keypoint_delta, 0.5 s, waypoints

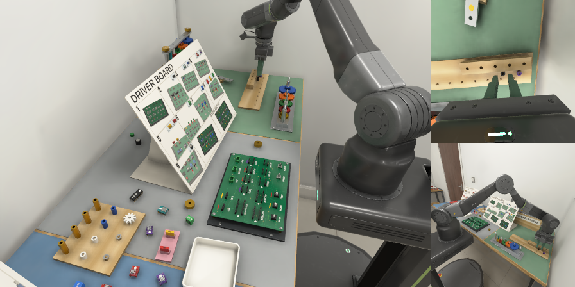R 199 522 1179, -1 100 0, 26 0 97, 22. Camera 1372, 0 62 79, 100 -1 0

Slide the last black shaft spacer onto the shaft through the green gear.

R499527500501501501501500501
